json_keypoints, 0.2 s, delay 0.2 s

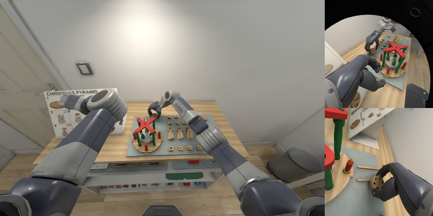R 657 58 57, 0 0 -100, 48 88 0, 41, tips 15 21 124, 24 76 125, 6 78 125, -10 42 57, -22 42 51. L 497 256 152, -43 -44 -79, -72 70 0, 28, tips 15 -25 125, 24 -69 125, 7 -68 126, -10 -40 66, -22 -39 60. Base. Camera 119 2 620, 74 0 -67, 1 -100 0
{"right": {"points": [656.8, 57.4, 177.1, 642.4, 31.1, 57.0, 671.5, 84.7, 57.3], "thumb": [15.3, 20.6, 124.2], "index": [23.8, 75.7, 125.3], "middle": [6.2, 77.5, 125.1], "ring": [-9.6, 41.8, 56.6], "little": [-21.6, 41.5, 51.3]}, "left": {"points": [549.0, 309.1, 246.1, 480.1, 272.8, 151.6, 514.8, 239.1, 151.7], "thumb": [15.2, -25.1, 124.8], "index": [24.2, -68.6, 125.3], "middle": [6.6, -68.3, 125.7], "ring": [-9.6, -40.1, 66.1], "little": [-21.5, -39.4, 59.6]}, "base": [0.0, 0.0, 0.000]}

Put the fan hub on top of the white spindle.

{"right": {"points": [652.0, 54.7, 218.3, 641.8, 34.2, 98.2, 662.6, 75.8, 98.4], "thumb": [17.2, 45.4, 117.2], "index": [22.7, 62.5, 122.3], "middle": [5.9, 63.2, 121.1], "ring": [-10.6, 42.7, 55.7], "little": [-21.0, 40.7, 52.0]}, "left": {"points": [548.8, 308.9, 246.2, 479.9, 272.7, 151.7, 514.7, 238.9, 151.8], "thumb": [15.4, -25.2, 124.8], "ring": [-9.7, -40.1, 66.2], "little": [-21.2, -39.4, 59.0]}}
